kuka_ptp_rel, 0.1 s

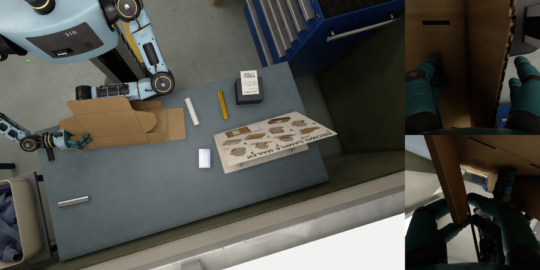R joints 14 65 -49 104 -31 48 -37, 379 -128 85, 10 97 -22, -95 3 -30, 0, tips 18 -14 128, 19 -1 124, -19 4 126, -19 -8 127. L joints 52 13 -90 112 49 -96 85, 276 -40 17, 5 -1 -100, -98 21 -5, 103, tips 19 66 131, 19 -54 135, -19 -53 135, -19 66 131. Torso joints 703. Base. Camera 644 326 1110, -12 4 -99, 28 96 0

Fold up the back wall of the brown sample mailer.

R: PTP_REL {A1 -1.11, A2 0.51, A3 0.54, A4 0.84, A5 -0.08, A6 -0.84, A7 -2.41}
L: PTP_REL {A1 -0.11, A2 0.30, A3 -1.43, A4 1.80, A5 -2.78, A6 -0.24, A7 1.70}
L: GRIP(105.7)
L: SET_index({index_x 0.0, index_y -3.9, index_z -1.4})
L: SET_middle({middle_x 0.0, middle_y -2.3, middle_z -0.2})
